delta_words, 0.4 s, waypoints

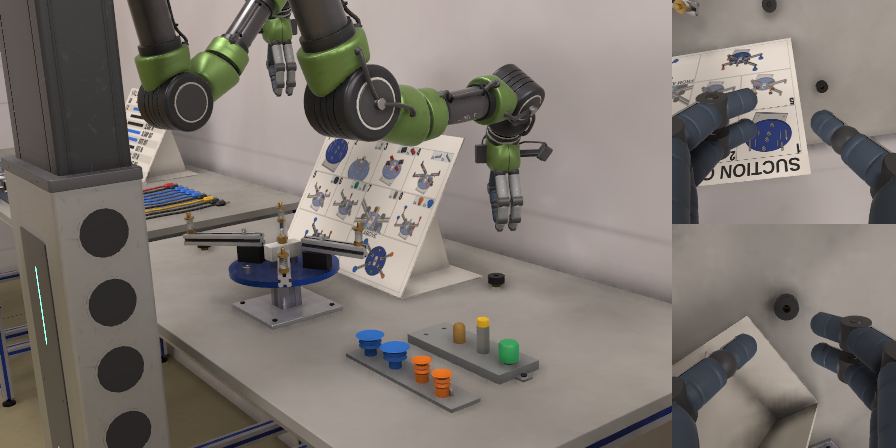R 273 366 1416, 0 100 1, 8 1 -100, 37, tips 0 -27 145, 12 26 147, -12 26 146. L -121 142 1705, 0 100 0, -33 0 94, 36, tips 0 27 145, 12 -26 147, -12 -26 147. Base. Camera 490, -1 25 97, 100 5 0

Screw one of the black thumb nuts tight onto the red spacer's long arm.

R left 12 down 96 near 1 cw 1t500500500i500500500m500500500 L right 0 open 1t500500500i500500500m500500500 B500500500
